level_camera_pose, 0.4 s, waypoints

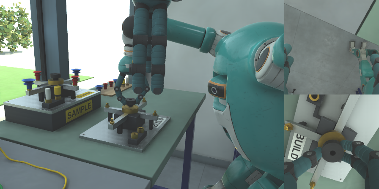R -29 231 775, -2 100 -1, -100 -2 -7, 26, tips 0 -22 144, 12 22 146, -12 21 146. L 12 62 361, 0 100 0, 4 0 100, 126, tips 0 75 145, 12 -74 147, -12 -74 147. Base. Camera 1150, 1 26 96, 100 -3 0
R493558444498600499400498493026t500500500i500500500m500500500 L503516340500600500504500600126t500500500i500500500m500500500 B500500500

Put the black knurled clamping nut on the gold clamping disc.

R493558443499600500430499572011t500530485i500473488m500477490
